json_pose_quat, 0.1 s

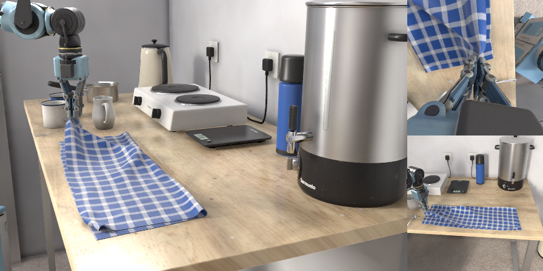R 701 159 972, 0 1 -100, -95 -30 0, 2. Camera 1556 -955 1273, -36 89 -26, 93 38 0
{"arm": {"position": [0.701, 0.159, 0.972], "rotation": [0.001, -0.808, 0.590, 0.003], "gripper": 0.002}}

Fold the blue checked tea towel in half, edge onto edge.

{"arm": {"position": [0.694, 0.156, 0.949], "rotation": [0.001, -0.806, 0.593, 0.004], "gripper": 0.000}}
